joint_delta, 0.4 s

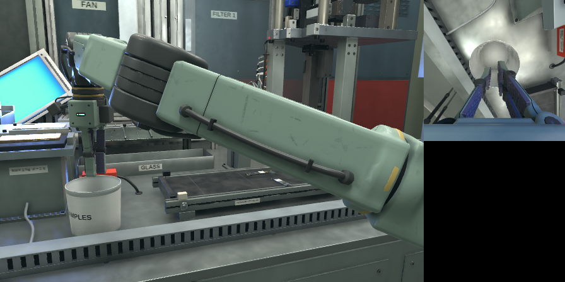R joints -13 109 97 49 71 97 -60, 873 -143 924, 0 0 -100, 41 -91 0, 13. Torso joints 579. Camera 342 363 1124, 43 -88 -20, -90 -44 1

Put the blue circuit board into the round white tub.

R500500500500500500500515
